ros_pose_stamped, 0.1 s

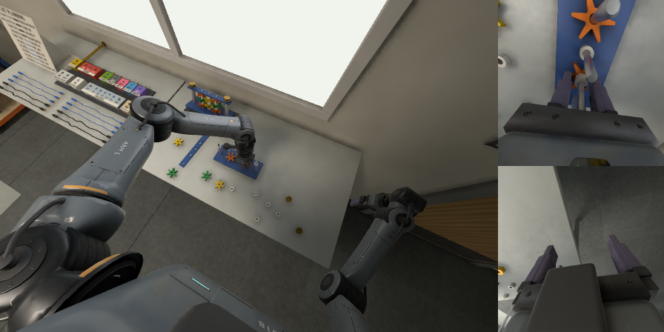R 526 -384 101, 0 0 -100, 0 -100 0, 94. L 494 196 49, 0 0 -100, 100 1 0, 34. Base. Head 28 69. Camera 210 26 849, 32 17 -93, 46 -89 0
right_pose: {position: {x: 0.5256, y: -0.3838, z: 0.1014}, orientation: {x: 1.000, y: 0.000, z: 0.000, w: 0.000}}
right_gripper: {position: 0.0940}
left_pose: {position: {x: 0.4943, y: 0.1964, z: 0.0493}, orientation: {x: -0.702, y: -0.712, z: 0.001, w: 0.001}}
left_gripper: {position: 0.0342}
base: {forward: 0.0000, left: 0.0000, turn_left: 0.000}
head: {pan: 0.482, tilt: 1.200}

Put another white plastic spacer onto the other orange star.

right_pose: {position: {x: 0.5254, y: -0.3840, z: 0.1012}, orientation: {x: 1.000, y: 0.000, z: 0.000, w: 0.000}}
left_pose: {position: {x: 0.4943, y: 0.1964, z: 0.0528}, orientation: {x: -0.702, y: -0.712, z: 0.001, w: 0.000}}
